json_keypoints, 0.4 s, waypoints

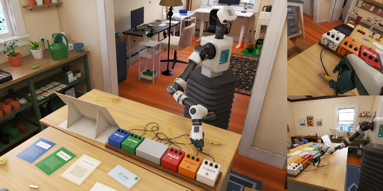R 457 -511 47, 23 19 -95, 63 -78 0, 11, tips 15 28 124, 15 65 126, 6 43 74, -10 40 66, -21 39 59. Base. Camera 1299 -1405 1051, -76 43 -48, 49 87 0
{"arm": {"points": [429.0, -534.0, 161.6, 447.3, -498.7, 47.3, 466.8, -523.0, 47.2], "thumb": [15.0, 28.1, 124.2], "index": [14.9, 65.0, 125.8], "middle": [6.3, 43.4, 73.9], "ring": [-9.6, 40.4, 65.9], "little": [-21.3, 39.2, 59.5]}, "base": [0.0, 0.0, 0.000]}

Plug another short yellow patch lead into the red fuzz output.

{"arm": {"points": [441.8, -517.9, 147.6, 449.9, -493.0, 29.4, 467.3, -519.2, 29.3], "thumb": [15.0, 27.9, 124.2], "index": [14.6, 65.5, 125.8], "middle": [6.6, 43.3, 73.2], "ring": [-9.6, 40.7, 65.2], "little": [-21.2, 39.3, 59.5]}, "base": [0.1, 0.1, 0.000]}
